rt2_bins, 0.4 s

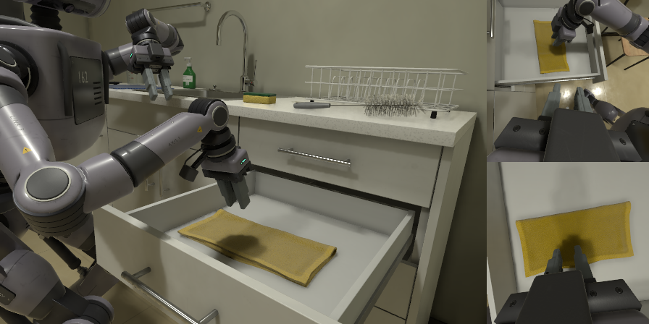R 509 -215 730, 33 22 -92, 75 -66 11, 25. L 328 -47 943, 29 -50 -82, -86 -50 0, 28. Camera 431 -877 998, 13 96 -26, 99 -12 5

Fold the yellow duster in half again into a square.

0 172 78 114 135 136 128 186 128 128 128 128 128 128 178
